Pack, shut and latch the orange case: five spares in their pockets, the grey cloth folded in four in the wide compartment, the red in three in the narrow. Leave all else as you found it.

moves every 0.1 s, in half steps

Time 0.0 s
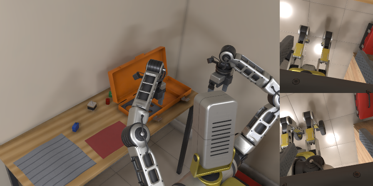C538 R599714529500600500572500569110e658693504 L524722510500600500572500569110e508700448

hold
B505500504
B517500513
B533501524
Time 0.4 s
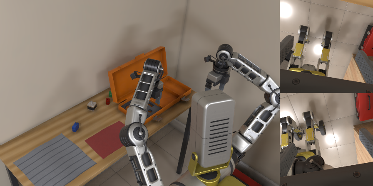C538 R594713533500600500570500571110e654693507 L520722511500600500570500571110e506700449

B546501533
B552502539
R498500500 L498500500 B552502539
B547502535
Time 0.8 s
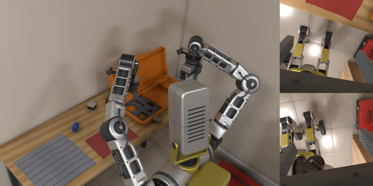C538 R565714548500600500562500579110e630693529 L494722518500600500562500579110e488700454

B535501526
B519500514
L506498497 B509500501
B514500488
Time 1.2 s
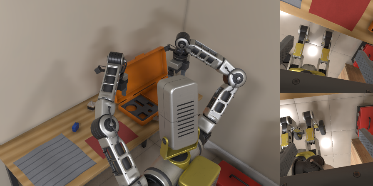C538 R555714553500600500559500581110e617693538 L485722521500600500559500581110e479700457

B529499476
R497502505 B544499467
B553498462
L500500502 B554498462
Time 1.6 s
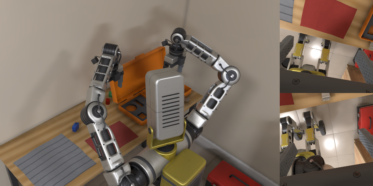C538 R551713565500600500567500574110e612693543 L477722541500600500567500574110e467700475

B547499466
R502500500 L502500500 B535499474
B519499485
R502500498
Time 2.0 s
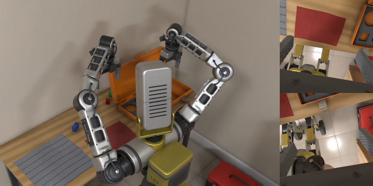C538 R548714574500600500572500569110e607693549 L473722554500600500572500569110e457700492

hold
hold
hold
hold
hold
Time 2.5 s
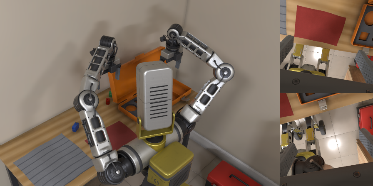C538 R549714574500600500572500569110e607693549 L474722554500600500572500569110e458700492

L494504501502504500500
L488508504504510499500e486498490
L481512505508516499500
L475516506510520499500e471502480
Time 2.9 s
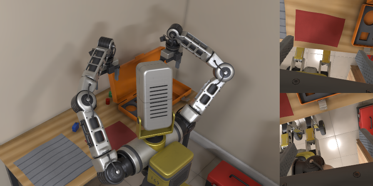C538 R549714574500600500572500569110e607693549 L472723554500600503577498564110e454700490

L471522508510524497500
L469522509512528496500
L467522509512528498500
L469522507512526498500
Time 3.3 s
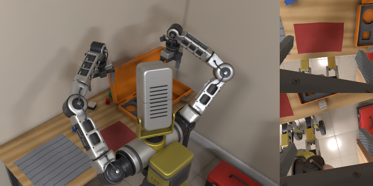C538 R548714574500600500572500569110e607693549 L465728556504599511588491547110e446703486

L469522509512526496500
L467520507514528496500
L467520507514528498500
L469522507512528498500
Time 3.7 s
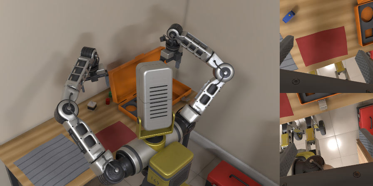C538 R548714574500600500572500569110e607693549 L458733558509598519595485527110e438708483

L469524509512528496500
L467522507512526496500
L467520507512526498500
L471520506512526498500
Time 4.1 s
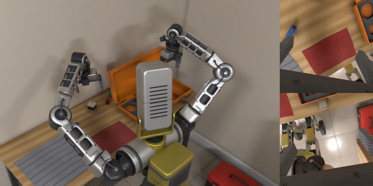C538 R548714574500600500572500569110e607693549 L451738560516595525598482506110e432714480

L473520506512524498500
L477518506510524499500e477554509
L483514507508520499500e481588535
L486512504504510497500e492582538
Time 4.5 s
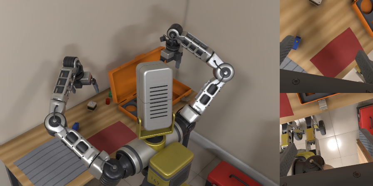C538 R548714574500600500572500569110e607693549 L446741561522593529597481486110e427726483

L492504501
L498500498
hold
hold
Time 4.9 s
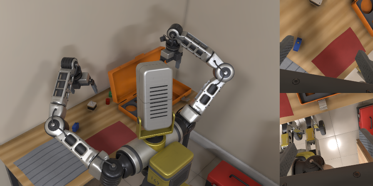C538 R548714574500600500572500569110e607693549 L445742561523593529597480486110e427731485

hold
hold
hold
L502500500
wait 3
B503500500
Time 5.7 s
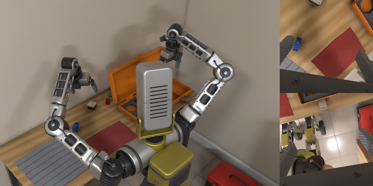C538 R548714574500600500572500569110e607693549 L445742561523593529597480486110e427731485

B514500500
B529500500
B536500500
B532500500
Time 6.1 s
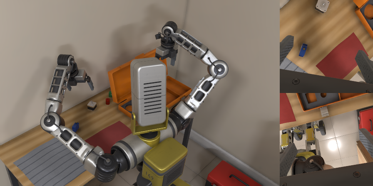C538 R541714581500600500572500569110e600693556 L438742568523593529597480486110e420731492

L502498498 B517500500
hold
hold
hold
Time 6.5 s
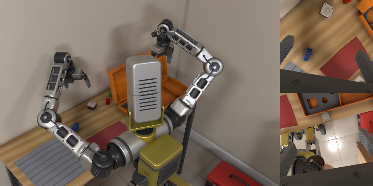C538 R538714584500600500572500569110e597693559 L435742571523593529597480486110e417731495

hold
hold
hold
L502500502497496496500
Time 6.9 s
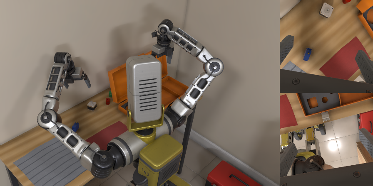C538 R539714584500600500572500569110e597693559 L435742571523593529597480486110e417731495

L507502505495490493497
L509504507490486489500
L511504508488482488496
L514504510488476486500
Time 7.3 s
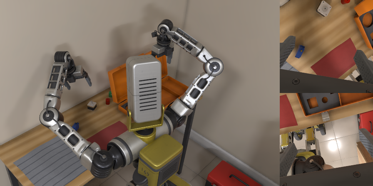C538 R538714584500600500572500569110e597693559 L437743573528593525596471499105e419731498

L516506512485474482500
L514506512485474480500
L516506514485474482496
L516504512485474482500
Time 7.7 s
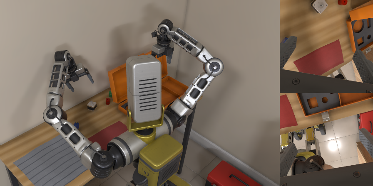C538 R538714584500600500572500569110e597693559 L441744575536591521589460522101e422731501

L516506512485474482497
L516506512485474482500
L516504514485476482500
L516502514485476482500
